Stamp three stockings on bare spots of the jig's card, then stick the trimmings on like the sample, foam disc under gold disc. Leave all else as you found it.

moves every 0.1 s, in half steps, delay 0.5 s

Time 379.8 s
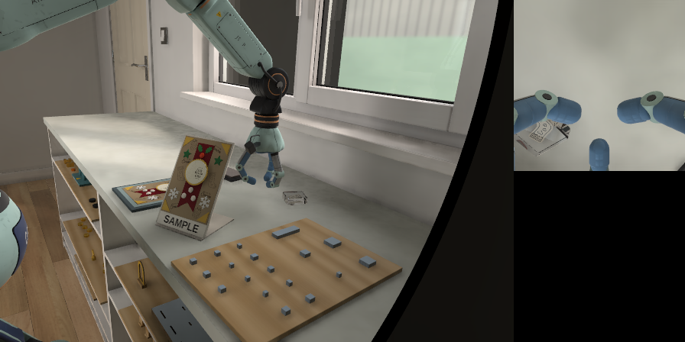C518 R508580467500600501442499581035t500475633i522513633m478513632e447464433

R523502402498498499500
R518498402
R516498404
R513502411
R509506427
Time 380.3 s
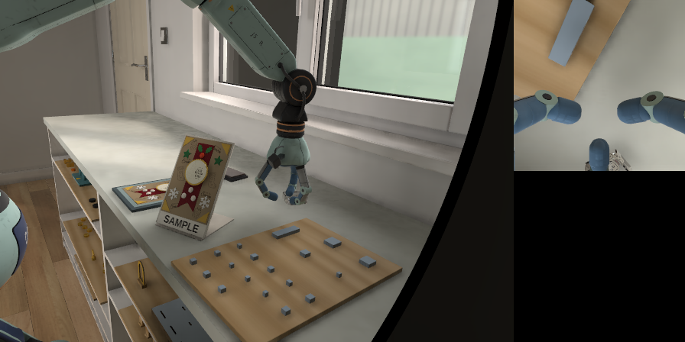C518 R519579440500600501441499581035t500475633i522512633m478513632e453463420

R506506441
R503508461
R501508475
R500504487
hold
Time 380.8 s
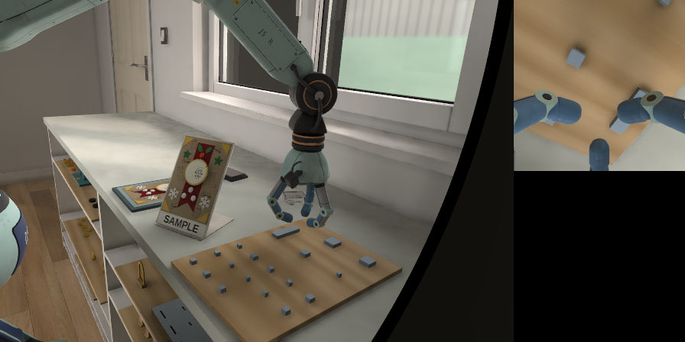C518 R524579413500600500441500580035t500475633i522513633m478513632e456463407

hold
hold
R500514500
R498528499
R498536499
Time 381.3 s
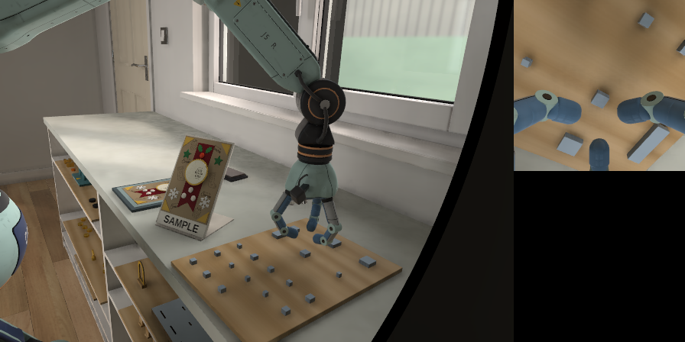C518 R525581403500600500441500580035t500475633i522513633m478513632e457464402

R498538499
R500530500
R500520500
hold
hold
hold
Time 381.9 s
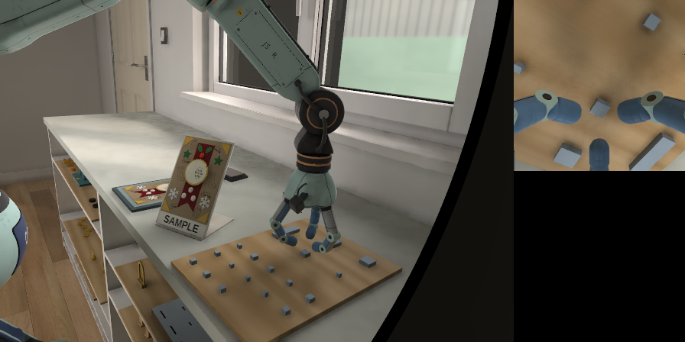C518 R525586403500600500441500581035t500475633i522513633m478513632e459467402

R500500500t500504500i495497500m504498500
hold
Ri495497500m504498500
Rt500503500i495497499m504498500
Rt500503500i495497500m504498500
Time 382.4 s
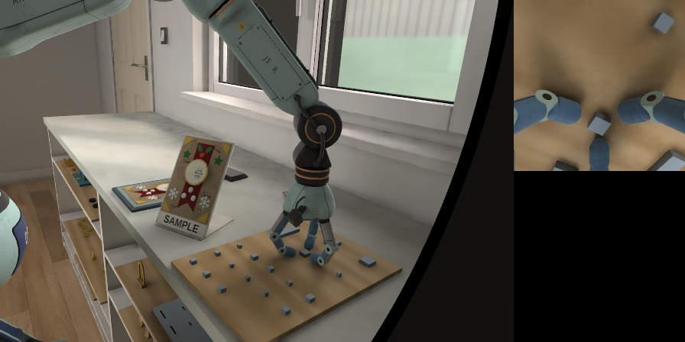C518 R524591403500600500441500581035t500475633i522513633m478513632e460470402

Rt500504500i495497500m504497500
Rt500504500i496498500m504497500
Rt500504500i495497500m500499500
Rt500504500i500500499m499500500
Rt500505499
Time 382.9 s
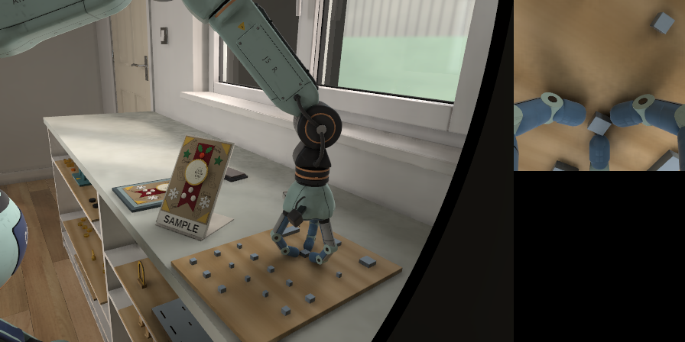C518 R524591403500600500441500581024t500479633i516509633m483510633e460470402

Rt500505500
Rt500500499i499500499m501500499
Rt500501499i495498498m505498498
Rt500503497i492496496m508496496
Rt500505496i490495494m509495494
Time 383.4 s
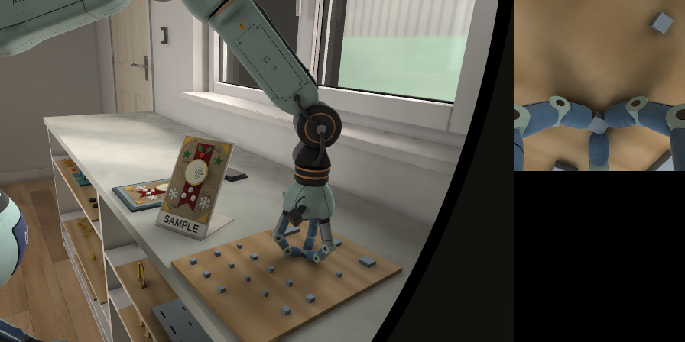C518 R524591403500600500441500581016t500485633i513507633m484509633e460470402

Rt500504497i492496495m507497495
hold
Rt500503498m508497495
Ri491496494
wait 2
R505500504m509497495
R511500510i490496494
R523502519
R529502525m509497494
R533502531
R537500533
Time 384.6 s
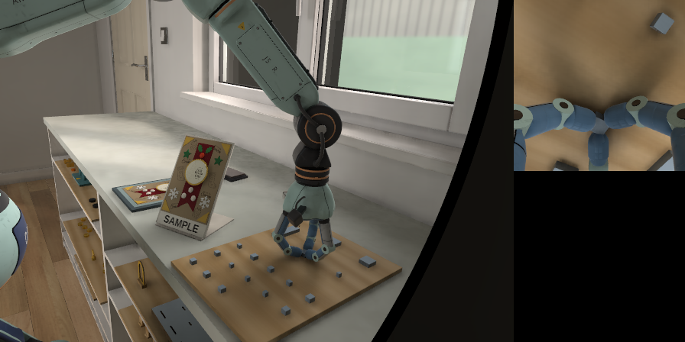C518 R524591403500600500441500581013t500488631i513506633m485508633e460470402

R535500532i490497494
R533498533
R532498530
R534498529
R534498529i490497493
